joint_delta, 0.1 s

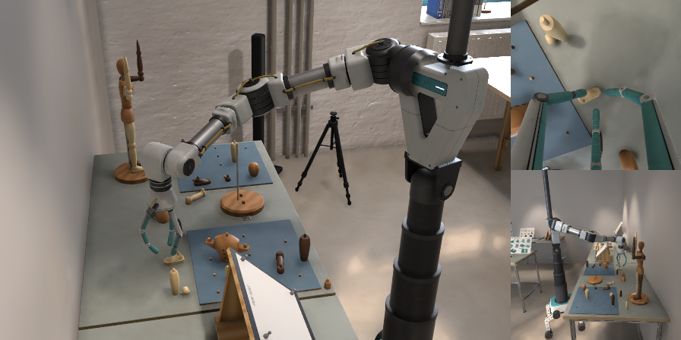R joints 69 38 -82 66 76 -79 103, 680 -337 48, 0 0 -100, 27 -96 0, 43, tips 0 -28 199, 24 14 200, -24 14 200. Torso joints 495. Base. Camera 1194 1003 1050, -46 -75 -47, -85 52 0

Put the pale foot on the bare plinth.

R497498499496499503498501t500500500i500500500m500500500 B500500500
